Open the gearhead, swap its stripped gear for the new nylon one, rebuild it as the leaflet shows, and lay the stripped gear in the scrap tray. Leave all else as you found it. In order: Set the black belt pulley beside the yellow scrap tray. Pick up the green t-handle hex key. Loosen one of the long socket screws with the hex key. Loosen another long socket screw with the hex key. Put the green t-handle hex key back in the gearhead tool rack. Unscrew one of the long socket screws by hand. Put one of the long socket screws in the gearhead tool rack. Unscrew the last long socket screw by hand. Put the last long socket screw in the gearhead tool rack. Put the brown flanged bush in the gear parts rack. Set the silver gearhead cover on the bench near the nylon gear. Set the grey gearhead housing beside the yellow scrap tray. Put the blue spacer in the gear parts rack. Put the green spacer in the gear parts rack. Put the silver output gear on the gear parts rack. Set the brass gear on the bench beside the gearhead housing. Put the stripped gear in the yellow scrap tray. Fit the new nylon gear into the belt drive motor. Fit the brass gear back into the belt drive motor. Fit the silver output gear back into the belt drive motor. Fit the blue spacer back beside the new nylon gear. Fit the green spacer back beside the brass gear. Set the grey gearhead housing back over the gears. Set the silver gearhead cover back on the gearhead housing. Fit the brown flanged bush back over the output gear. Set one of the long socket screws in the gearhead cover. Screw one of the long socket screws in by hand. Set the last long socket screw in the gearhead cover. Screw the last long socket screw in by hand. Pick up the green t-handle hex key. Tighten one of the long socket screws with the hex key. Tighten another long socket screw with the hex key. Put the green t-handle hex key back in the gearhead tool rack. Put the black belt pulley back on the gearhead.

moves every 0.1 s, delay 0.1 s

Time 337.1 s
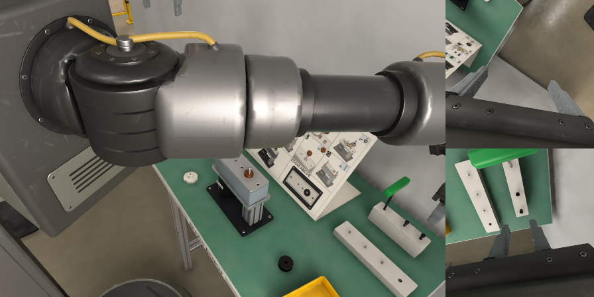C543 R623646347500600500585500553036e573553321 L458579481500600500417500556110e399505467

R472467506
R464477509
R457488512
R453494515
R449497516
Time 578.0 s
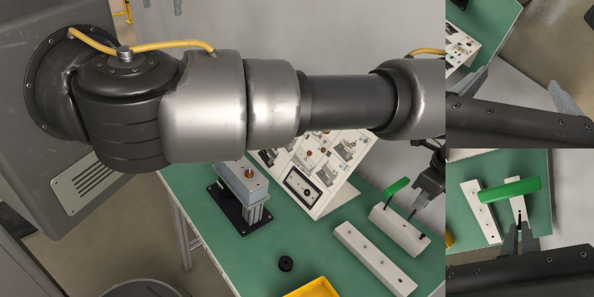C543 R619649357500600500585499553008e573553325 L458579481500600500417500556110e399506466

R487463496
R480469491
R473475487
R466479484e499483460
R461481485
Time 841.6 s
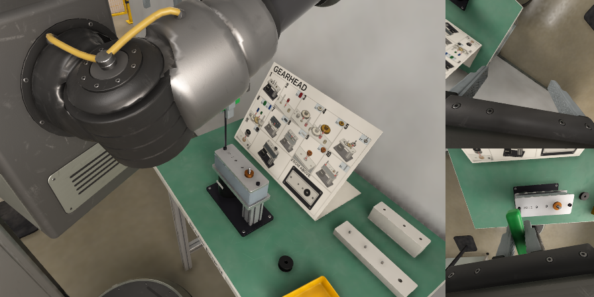C543 R503615402501600501571500430017e548518371 L458579481500600500417500556110e399505466

R499500500500454500500e500498499
R500500500500453500500e500498499
R500499500500454500500e500497499
R500500500500454500500e500498499
R499500499500454500500e500498499
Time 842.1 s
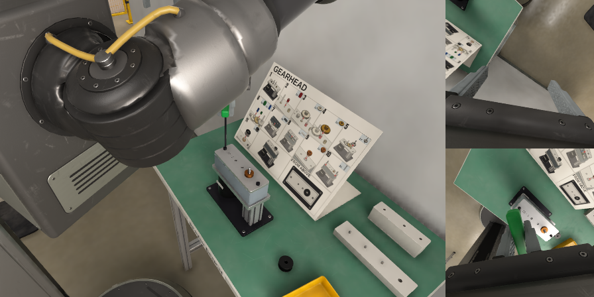C543 R503615402500600501600500502017e548517371 L458579481500600500417500556110e399505466

R499499500500463500500
R500500500500480500500
R500500500
R500500500500499500500
hold
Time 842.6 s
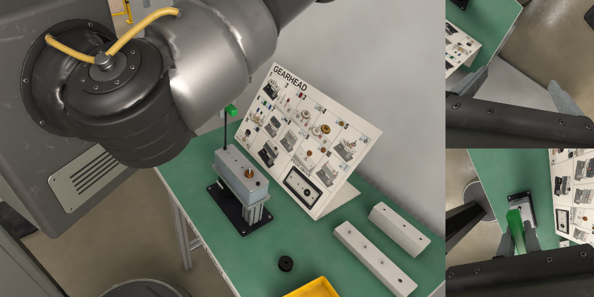C543 R503615402500600501587500549017e548517370 L458579481500600500417500556110e399505466

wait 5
R499500500
hold
hold
hold
hold
R500499499
hold
hold
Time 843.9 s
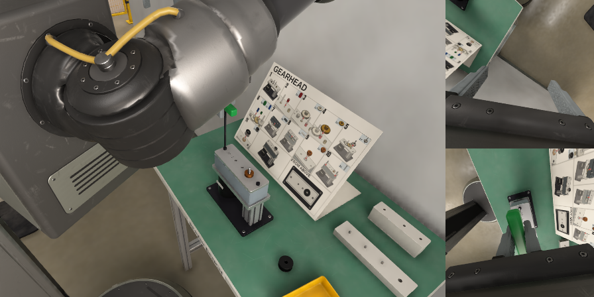C543 R503615402500600501587500549017e548517371 L458579481500600500417500556110e399505466

hold
hold
hold
R499500501
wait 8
R500501500
R500502500
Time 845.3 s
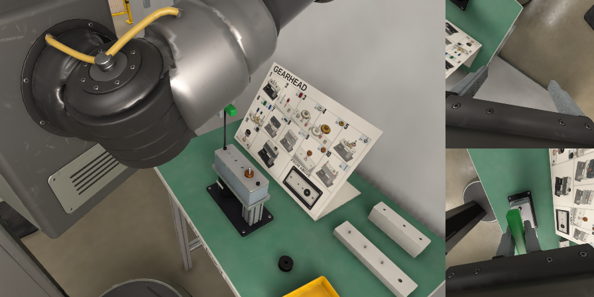C543 R503615402500600501587500549017e547517371 L458579481500600500417500556110e399505466

R500502500
R500502499
R500502499
R500502500
R500502500
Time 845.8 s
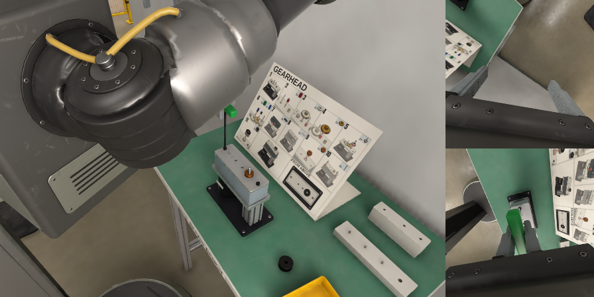C543 R503616402500600501587500549017e548518371 L458579481500600500417500556110e399505466

R500502500
R500502500
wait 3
R500503500
hold
hold
R501503500500506501500
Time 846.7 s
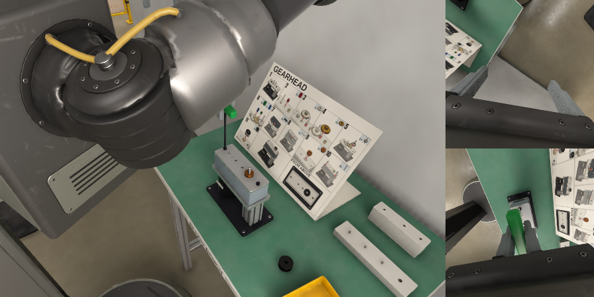C543 R503617402500600501587500549017e547518371 L458579481500600500417500556110e399505466

R501503500500516501500
R500503500500525500500
R500504500500529500500
R500503500500529500500
R500503500500529500500
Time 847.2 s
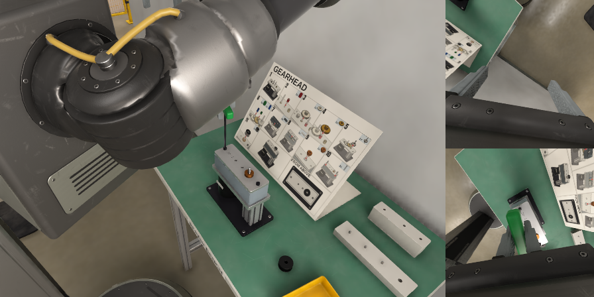C543 R503617402500600501597500523017e548519371 L458579481500600500417500556110e399505466

R500503500500529500500
R500504500500529500500
R501504499500530501500
R501503498501530501500
R500503499500530500500
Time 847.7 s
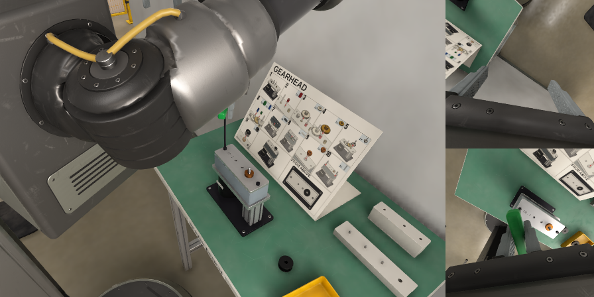C543 R503617402501600501596500473017e548521371 L458579481500600500417500556110e399505466

R500503499500529500500
R501504500499529500500
R501503499500529500500
R501503499500529500500
R501503499500530500500
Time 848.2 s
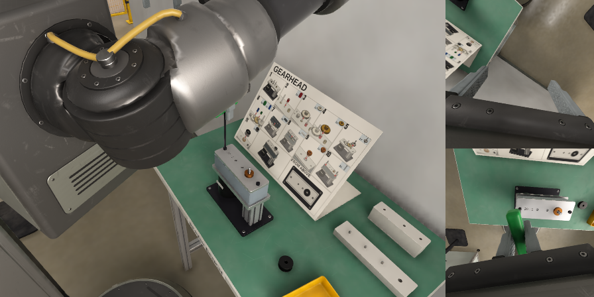C543 R503617402501600501572500430017e549522371 L458579481500600500417500556110e399505466

R501504501499530500500
R501504500499529500500
R501504499500529500500
R501503499500529500500
R501503499500530500500
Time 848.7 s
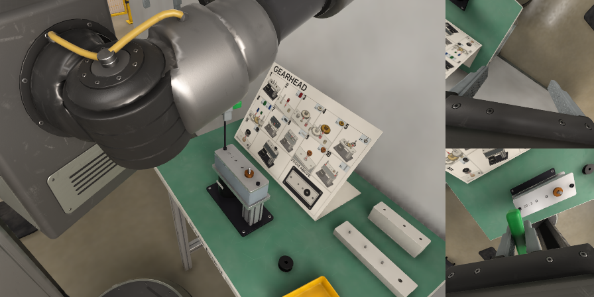C543 R503617402501600501529500404017e549524371 L458579481500600500417500556110e399505466

R501504500499529500500
R501504500499530500500
R501503499500530500500
R500503499500530499500
R501504499500529500500
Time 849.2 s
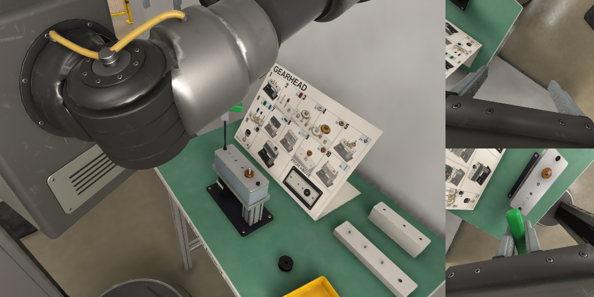C543 R503617402501600500479500402017e550525371 L458579481500600500417500556110e399505466

R501504500499529500500
R501504500499529500500
R501503500499530500500
R501503499500530500500
R501504499500529500500
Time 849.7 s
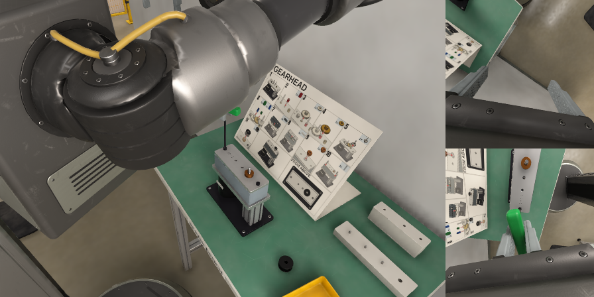C543 R503617402501600499435500424017e550527371 L458579481500600500417500556110e399505466

R501504499500529500500
R501501500499522500500
R500499500499510500500
R499498500499500499500
R499498499500496499500
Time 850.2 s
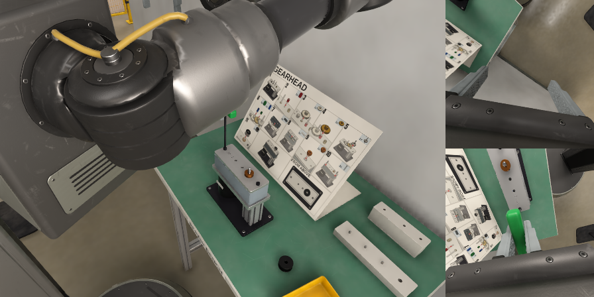C543 R503617402500600499411499455017e551528371 L458579481500600500417500556110e399505466

R500498499500496500500
R501498500
R501497500
R500496500
R500497500
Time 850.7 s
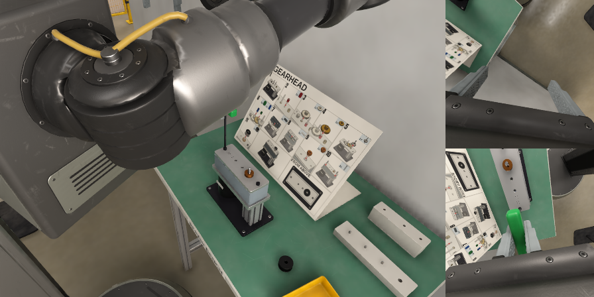C543 R503616402500600499413500451017e551527371 L458579481500600500417500556110e399505466

hold
hold
hold
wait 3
Re498495500
R500500500500497500500e497490501
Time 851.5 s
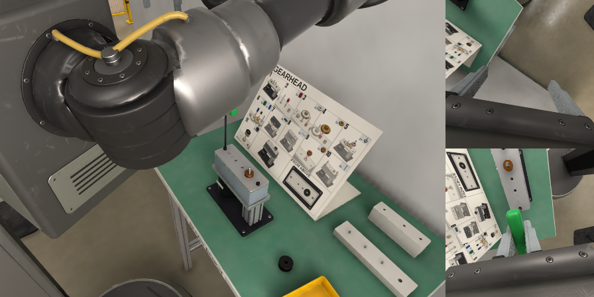C543 R503615402500600499413500451017e551527371 L458579481500600500417500556110e399505466

R500499500500482500500e492479501
R500499501500466500500e491478501
R500500500500456500500e494486501
R500499500500454500500e498493500
R500500498501454500500e499496500
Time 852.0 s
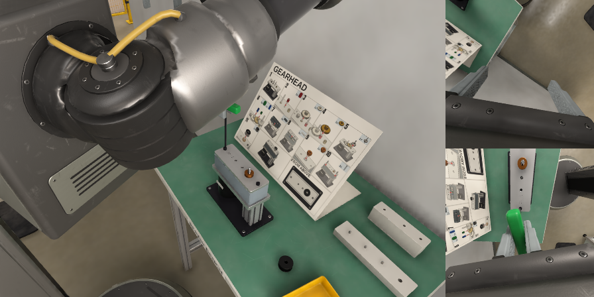C543 R503615402501600499438500421017e548519371 L458579481500600500417500556110e399505466

R500500499501454500500
R500499501500453500500
R500499500500454500500
R500499500500454500500
R500500501500453500500e499496499
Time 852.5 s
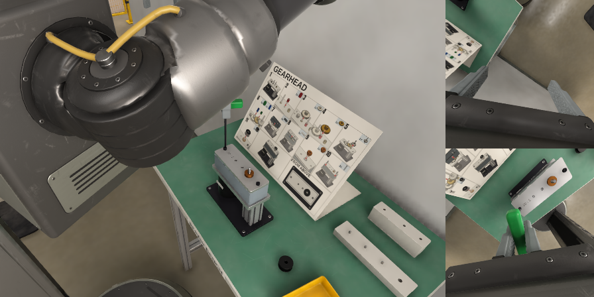C543 R503615402501600500513500401017e548518371 L458579481500600500417500556110e399505466

R500500500500453500500e498495500
R500500500500454500500e500498499
R499499499501454500500e503503498
R499500500500454500500
R500499500500454500500
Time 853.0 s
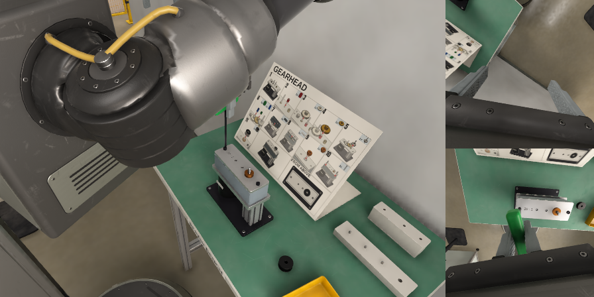C543 R503615402501600501581500441017e548517371 L458579481500600500417500556110e399505466

R500500499500454500500
R500500499500453500500
R500500500500453500500e499497499
R500500500500454500500e498496499
R499499500500457500500e499496499
